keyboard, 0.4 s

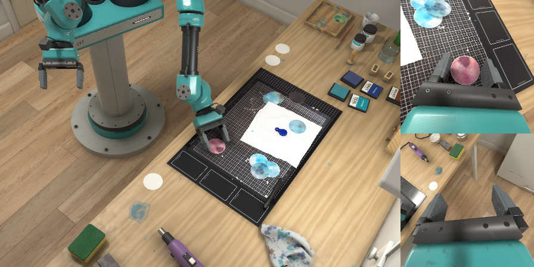R -364 904 838, 5 57 -82, -100 0 -7, 93. L 114 1146 817, 39 50 -77, -89 0 -45, 62. Camera 1175, 4 80 60, 100 -5 0

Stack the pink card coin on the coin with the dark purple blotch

L> d20 r38 s8 q1 x3
